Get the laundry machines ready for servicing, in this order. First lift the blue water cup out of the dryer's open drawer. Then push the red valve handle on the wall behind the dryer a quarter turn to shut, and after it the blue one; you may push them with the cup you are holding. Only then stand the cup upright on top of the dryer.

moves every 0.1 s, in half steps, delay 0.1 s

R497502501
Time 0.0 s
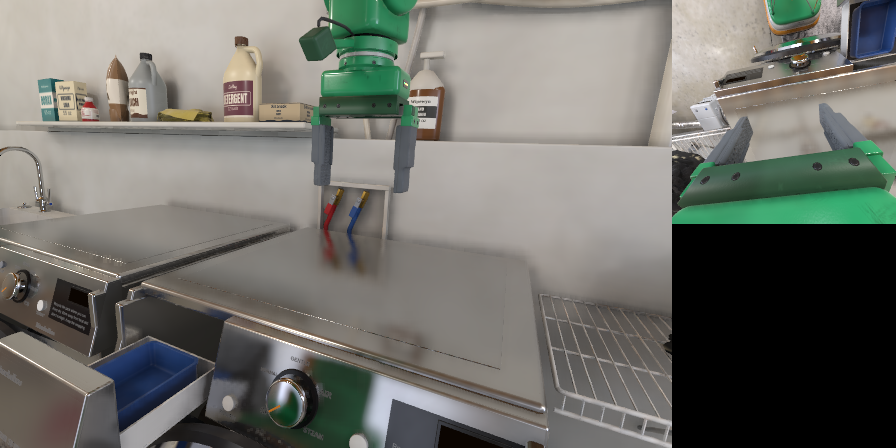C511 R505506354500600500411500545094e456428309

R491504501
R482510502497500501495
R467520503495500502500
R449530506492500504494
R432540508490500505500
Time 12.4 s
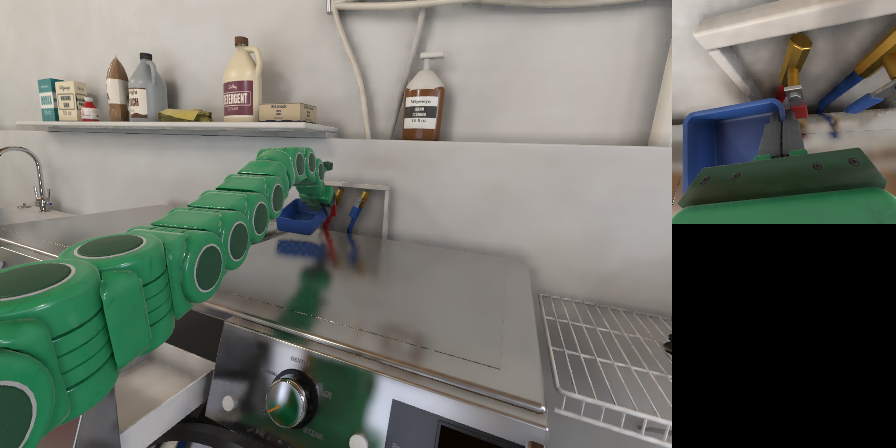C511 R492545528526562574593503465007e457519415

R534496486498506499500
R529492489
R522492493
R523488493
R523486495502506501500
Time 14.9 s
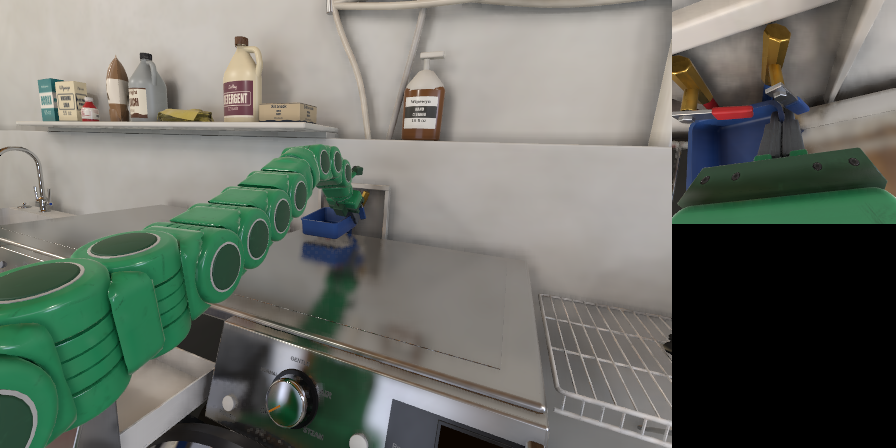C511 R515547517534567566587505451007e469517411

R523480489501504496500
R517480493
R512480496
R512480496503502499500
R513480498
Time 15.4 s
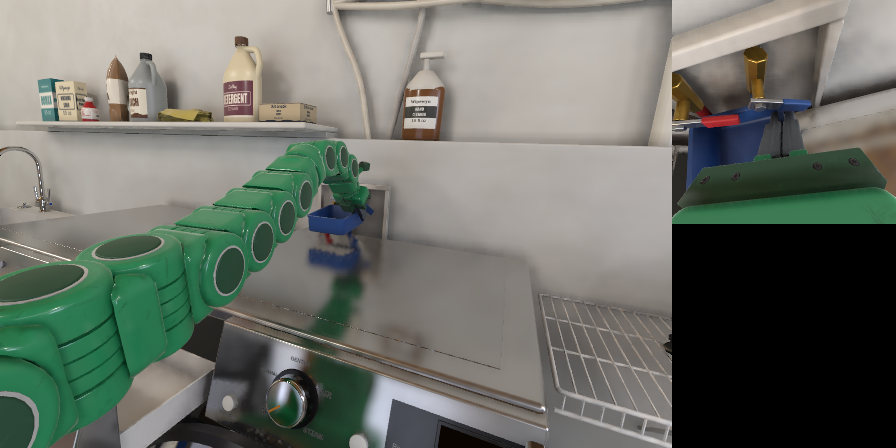C511 R519544514535567565586504449007e471517410

R513480498e512478489
R508484501e510478491
R509486499e511486491
R508486501503504497500e510484491
hold
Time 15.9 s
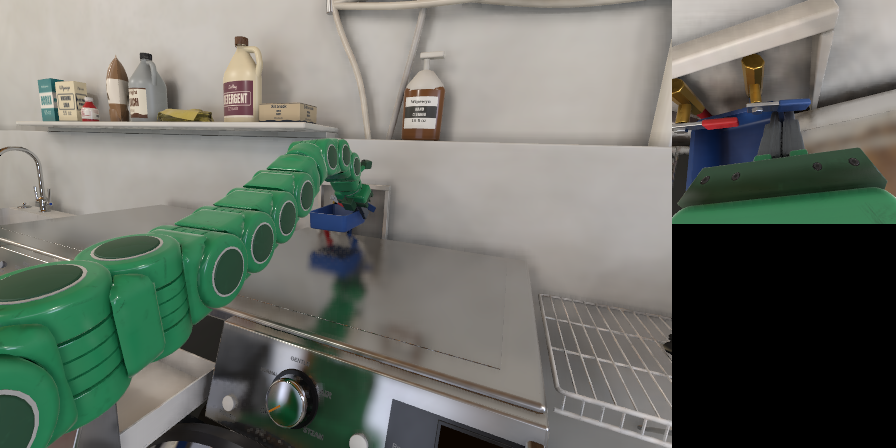C511 R520542514535567566586504449007e472516409

hold
hold
R506496502504502501500
R501508503
R497522503503504503500
R489534501502504505500
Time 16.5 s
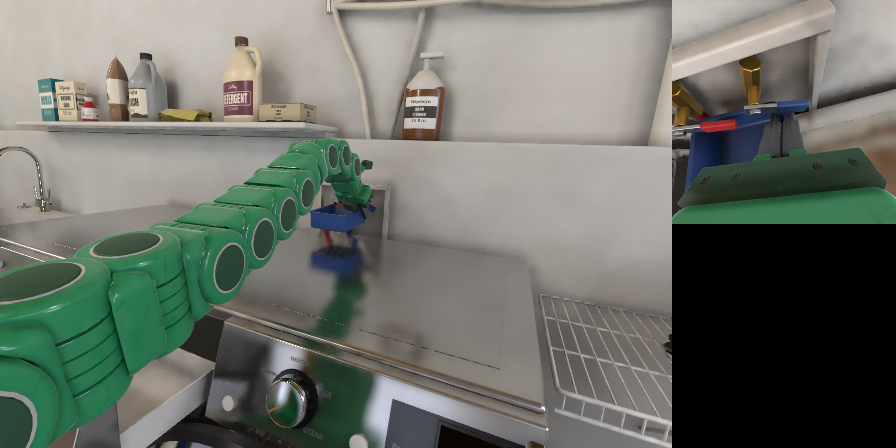C511 R521543514536565566585505448007e472514409

R487536500501502504500
R490524499
R490514492499500504500
R488504485497500503500
R483500471492500504500
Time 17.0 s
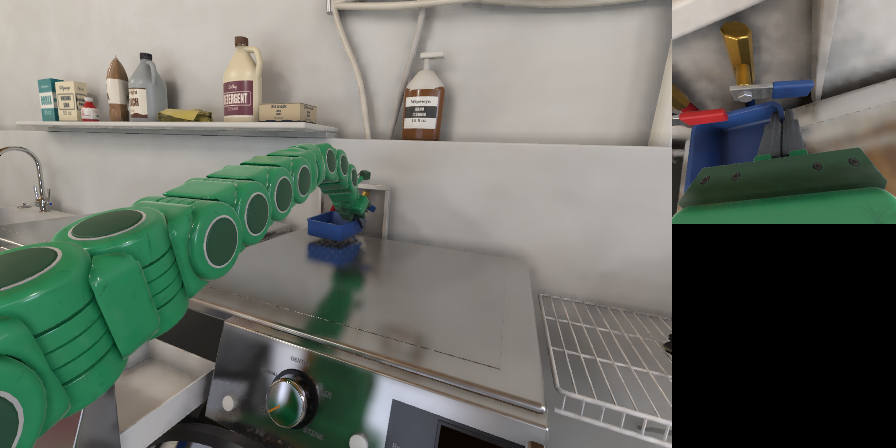C511 R519550514535566566584508447007e470509407

R478506459490498505500
R485500446494500504500
R494502437495502502500
R500500426
R502502420497504503500
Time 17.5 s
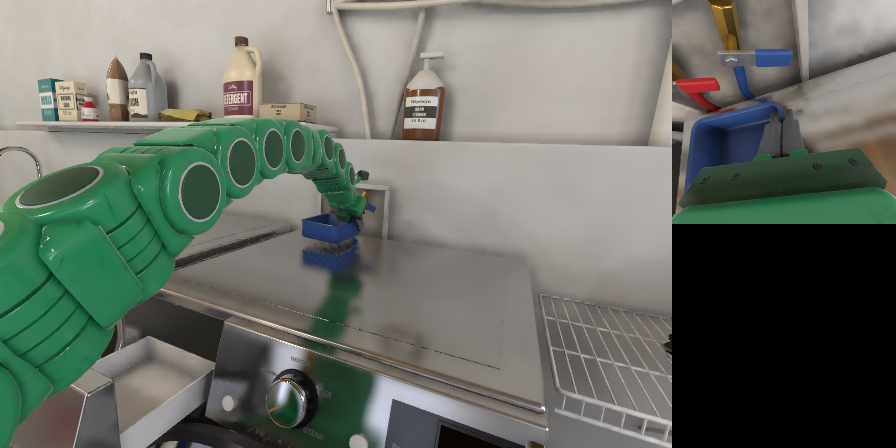C511 R516550501534569564584508446007e468493397

R505500425
R504502440497504501500
R502510458
R498514480
R498516493
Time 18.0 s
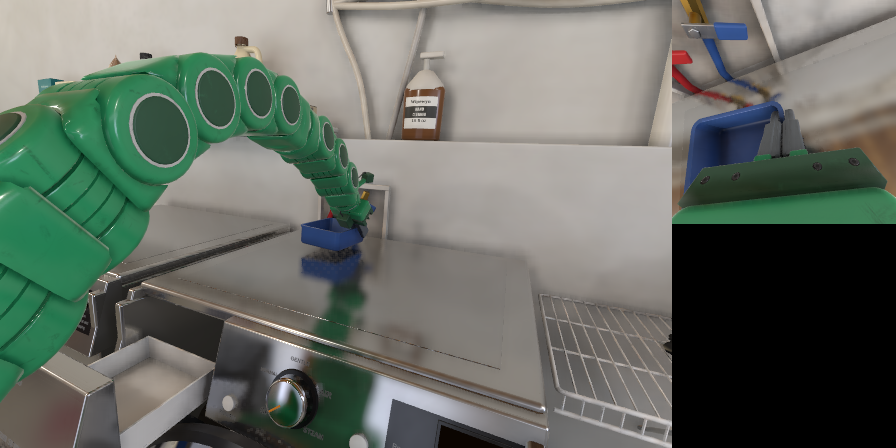C511 R518550483535570562582508444007e467481385

R498518499
R498518499
R498518499
hold
hold
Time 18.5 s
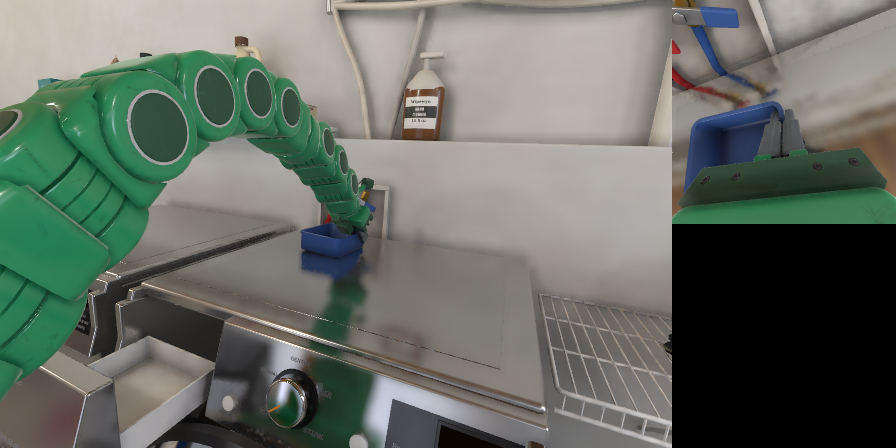C511 R518554482536570562582508444007e467482385

R497502501500500500500
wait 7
R497502501500500500522
hold
hold
hold
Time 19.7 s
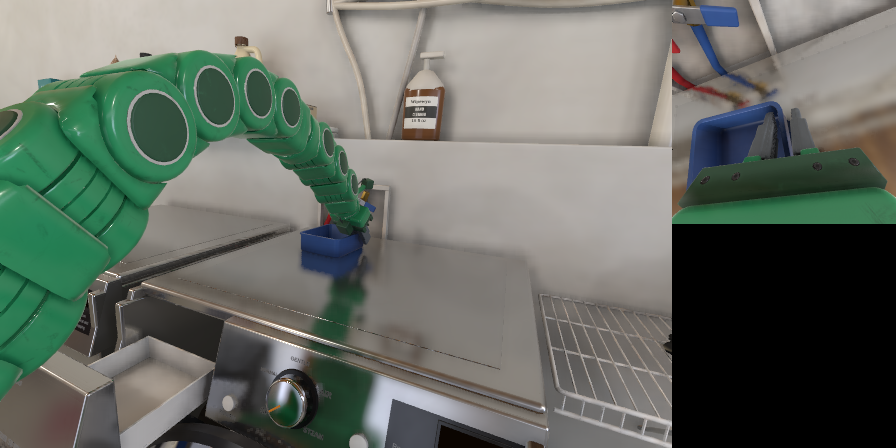C511 R518554482535570562582508444028e467482385

hold
R496500499
R496496494
R495480490
R490462486500500500506
R486448480498500499500
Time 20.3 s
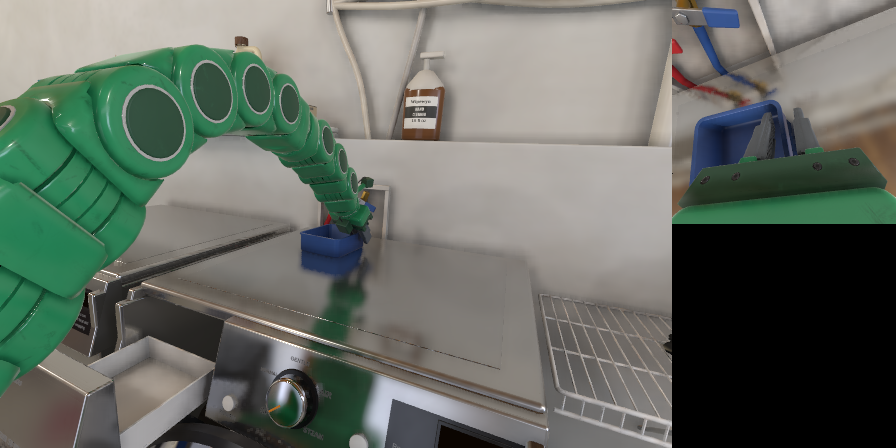C511 R518552481535570562582508444029e467480383

R485442476498500499531
R484434473499500496500
R481424470499500491538
R483428471498502489500
R486442474499502491517
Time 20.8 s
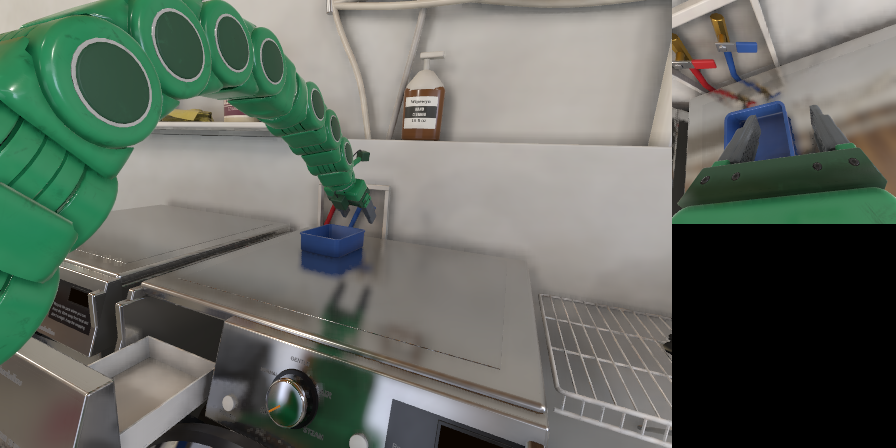C511 R514534474538569562583505444078e461468375

R489456482498500493500
R491472489
R494490494499500497500
R497500497
hold
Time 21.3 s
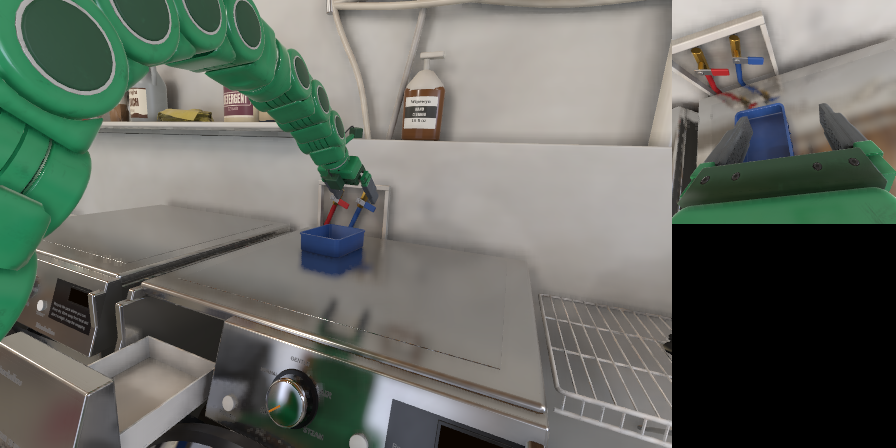C511 R512523469542567562583500443094e455461370

R499502502
hold
R497502501
hold
R496502501
hold
R497502501
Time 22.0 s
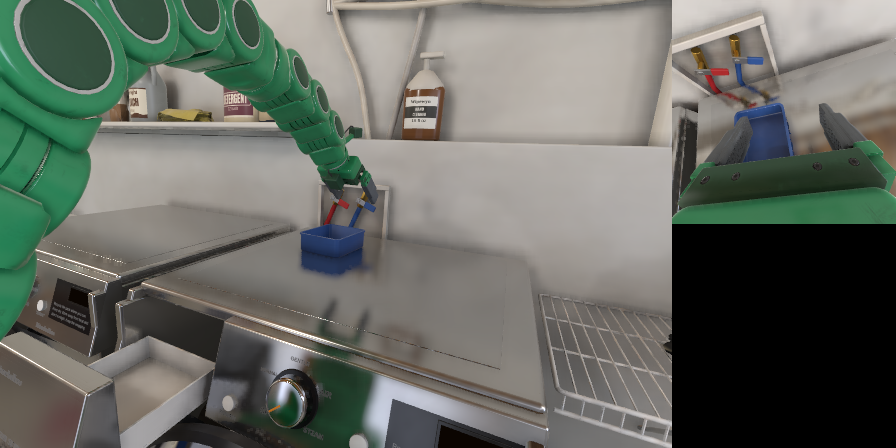C511 R512523469542567561582500443094e455461370

hold
hold
hold
hold
hold
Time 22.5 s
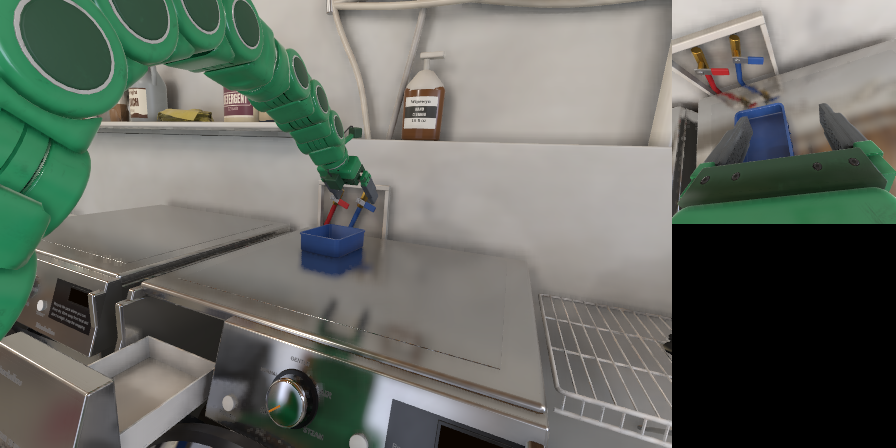C511 R512523469542567561582500443094e455461370

hold
hold
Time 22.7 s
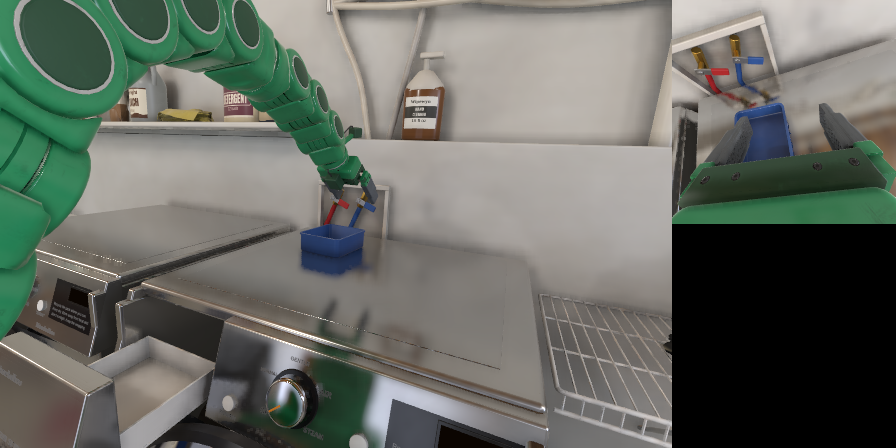C511 R512523469542567561582500443094e455461370

hold
hold
hold
hold
hold
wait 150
done
